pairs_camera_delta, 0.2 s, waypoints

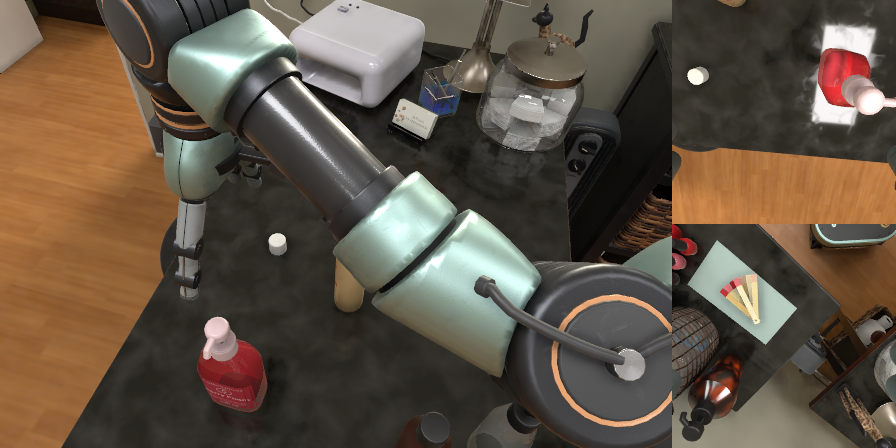R 794 -452 705, -3 63 77, -87 37 -34, 126, tips 0 -75 146, 12 74 147, -12 74 147. L -120 2 485, -8 59 81, -24 77 -59, 126, tips 0 75 145, 12 -74 147, -12 -74 147. Camera 639, 3 -63 -77

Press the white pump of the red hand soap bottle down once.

R: position x=+0 y=+0 z=+0 | L: position x=+0 y=+2 z=+3 rotation rx=-0.2 ry=-1.5 rz=-2.7
